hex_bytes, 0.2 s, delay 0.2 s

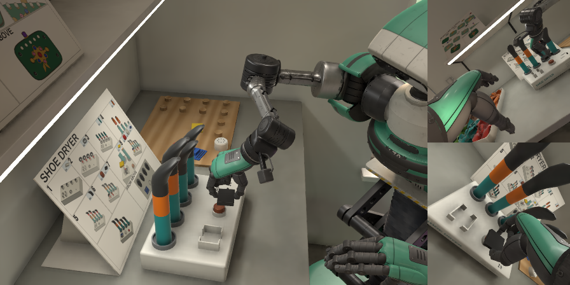R 34 678 824, 3 98 19, -99 1 11, 21, tips 15 22 124, 15 72 125, 6 44 63, -10 42 56, -22 41 51. L 252 605 520, -59 79 18, 75 62 -24, 96, tips 15 12 123, 21 -106 124, 4 -106 125, -13 -107 122, -28 -104 102. Base. Camera 806, 0 54 84, 100 -1 0

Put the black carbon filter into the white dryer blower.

97783B7FA81380284FF01800800800800800800800800800800800800800800800800800800800800800000800800800800800800800800800800800800800800800800800800
